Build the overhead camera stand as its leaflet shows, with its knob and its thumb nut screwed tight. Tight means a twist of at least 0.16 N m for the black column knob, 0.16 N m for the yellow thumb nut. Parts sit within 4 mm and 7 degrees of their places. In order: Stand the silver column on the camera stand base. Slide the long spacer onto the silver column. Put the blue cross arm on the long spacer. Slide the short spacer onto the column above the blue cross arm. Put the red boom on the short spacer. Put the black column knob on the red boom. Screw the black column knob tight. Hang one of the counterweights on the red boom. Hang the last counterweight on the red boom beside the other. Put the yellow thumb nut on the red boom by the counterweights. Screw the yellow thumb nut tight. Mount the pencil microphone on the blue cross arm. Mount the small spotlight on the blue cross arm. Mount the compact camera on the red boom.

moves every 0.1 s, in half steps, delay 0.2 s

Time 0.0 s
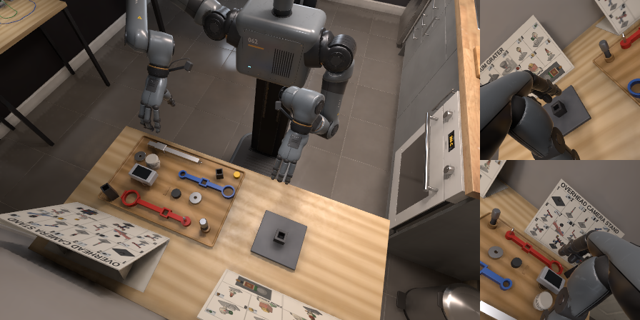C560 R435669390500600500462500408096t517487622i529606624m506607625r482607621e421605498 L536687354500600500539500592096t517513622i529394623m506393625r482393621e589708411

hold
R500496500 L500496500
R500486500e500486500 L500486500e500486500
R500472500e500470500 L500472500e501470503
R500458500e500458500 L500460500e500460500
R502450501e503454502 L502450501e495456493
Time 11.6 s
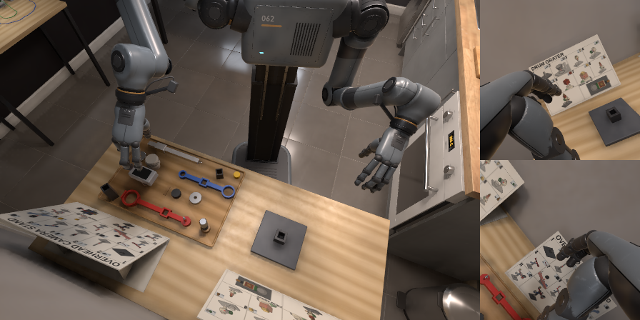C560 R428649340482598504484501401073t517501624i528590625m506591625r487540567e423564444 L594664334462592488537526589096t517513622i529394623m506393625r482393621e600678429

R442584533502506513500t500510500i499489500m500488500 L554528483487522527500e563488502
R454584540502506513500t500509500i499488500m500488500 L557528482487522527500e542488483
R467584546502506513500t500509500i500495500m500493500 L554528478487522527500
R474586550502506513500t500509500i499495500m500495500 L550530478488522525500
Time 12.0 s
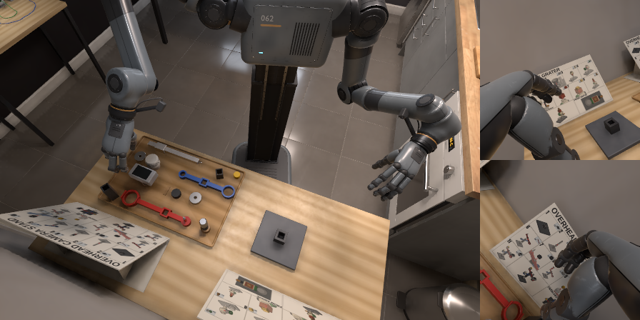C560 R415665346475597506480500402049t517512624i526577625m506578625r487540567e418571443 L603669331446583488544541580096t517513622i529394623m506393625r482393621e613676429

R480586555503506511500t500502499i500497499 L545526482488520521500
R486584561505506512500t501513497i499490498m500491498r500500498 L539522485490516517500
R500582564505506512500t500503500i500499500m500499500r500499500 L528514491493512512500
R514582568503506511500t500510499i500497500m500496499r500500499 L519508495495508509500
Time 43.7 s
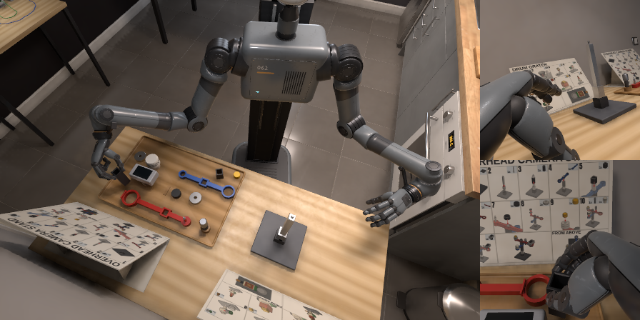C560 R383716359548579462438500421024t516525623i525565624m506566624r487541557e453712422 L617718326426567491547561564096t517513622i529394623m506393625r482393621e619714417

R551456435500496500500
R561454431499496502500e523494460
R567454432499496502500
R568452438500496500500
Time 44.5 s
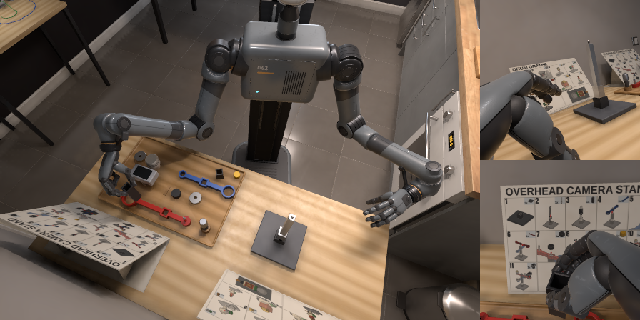C560 R410697333549580465443499418024t516525623i525565624m506566624r487542557e461711411 L617718326426567491547561564096t517513622i529394623m506393625r482393621e619714417

R585456450500496500500e509496484
R586454455497496501500e507498488
R586456459497496501500e498496492
R585458461500496500500
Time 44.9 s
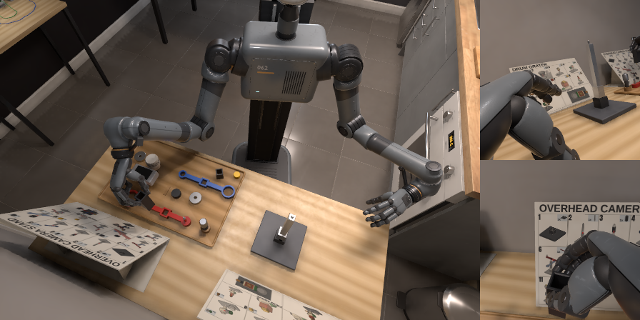C560 R426689323549580466445498417024t516525623i525565624m506566624r487542557e462710409 L617719326426567491547561564096t517513622i529394623m506393625r482393621e619714417

R585458461500496500500
R587458460500496500500
R591456462499494502500e497484477
R591458467e493484480
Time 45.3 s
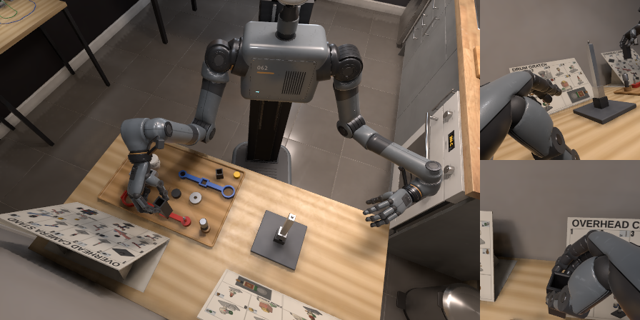C560 R445680314550580467447498415024t516525623i525565624m506566624r487542557e464708403 L617718326426567491547561564096t517513622i529394623m506393625r482393621e619714417

R589460473498496499500
R591460474498496499500t504528491r500501500
R593460475499496502500e507478467
R595462476499496502500e496474470
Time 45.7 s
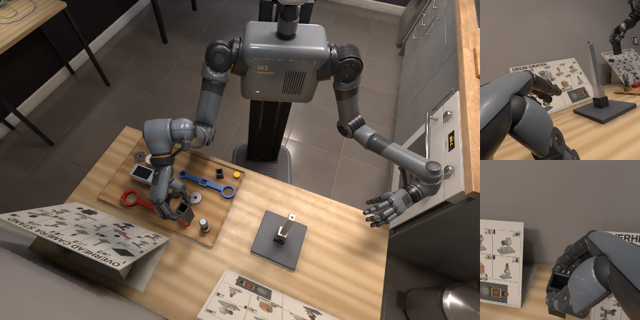C560 R465671307550580468450497414024t516525623i525565624m506566624r487542557e466704397 L617718326426567491547561564096t517513622i529394623m506393625r482393621e619714417

R593464480500496500500e507474467
R594464481500494500500
R598466483e518470464
R601468485498496499500e509468468
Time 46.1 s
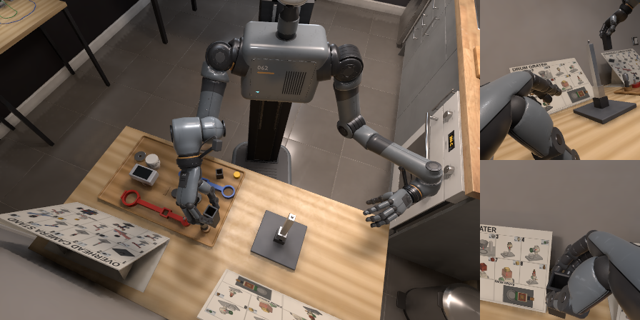C560 R486663302550581469452496412024t517525623i525565624m506565624r486543557e468698390 L617718326426567491547561564096t517513622i529394623m506393625r482393621e619714417

R602470492497496501500e514468469
R603472497499496502500e510464467
R602472503500496500500e518466469
R599474509500496500500e519464472
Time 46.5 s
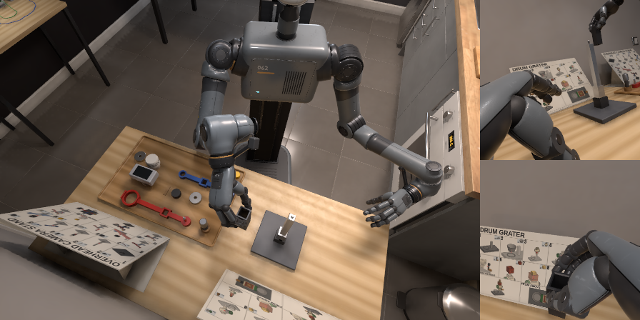C560 R511655300550581471455495411024t517525624i525565624m506565624r486543557e471691383 L617719326426567491547561564096t517513622i529394623m506393625r482393621e619714417

R596478514500494500500e515466474
R589486514e521472480
R566496513498498499500e514482487
R547506511498498499500e498486492
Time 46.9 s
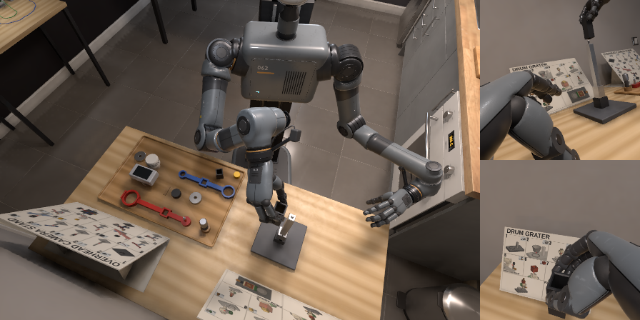C560 R530651302551582472458495409024t517525624i525565624m506565624r486543557e475684377 L617719326426567491547561564096t517513622i529394623m506393625r482393621e619714417

R524514507e491496499
R506518501500498500500
R500516500
R499508502
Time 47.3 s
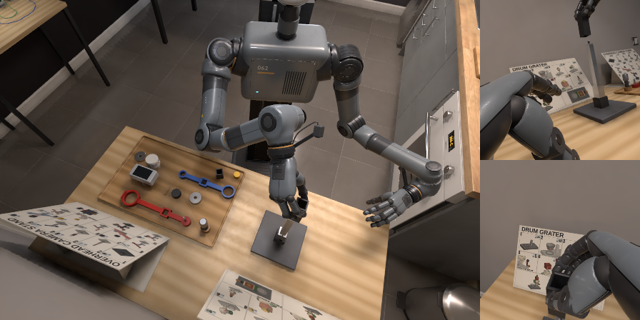C560 R539654304551581472459495409024t517525624i525565624m506565624r486543557e474683377 L617718326426567491547561564096t517513622i529394623m506393625r482393621e619714417

R499502502
hold
R500500500
hold
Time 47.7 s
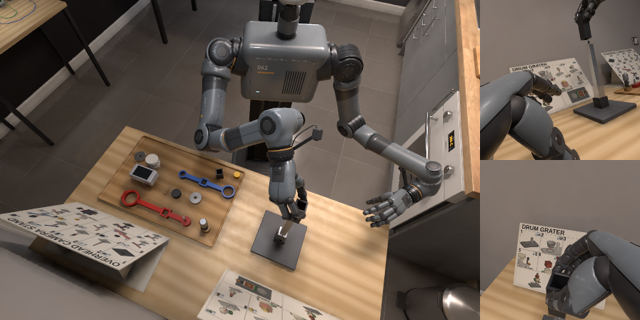C560 R539655304551581473459495409024t517525624i525565624m506565624r486543557e474684377 L617718326426567491547561564096t517513622i529394623m506393625r482393621e619714417

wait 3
R499498502
hold
hold
R499502502502500501500
R498504503503500499500
R497506505504500500500
R497508505505498499500
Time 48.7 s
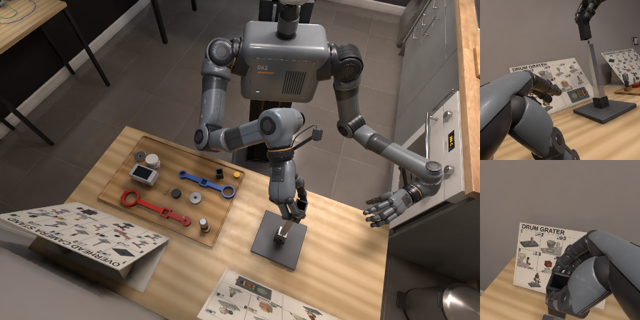C560 R538655304551582473459495409024t517525624i525565624m506565624r486543557e474684377 L617718326426567491547561564096t517513622i529394623m506393625r482393621e619714417

R500512504
R501518503503500499500
R500518500
R500516500
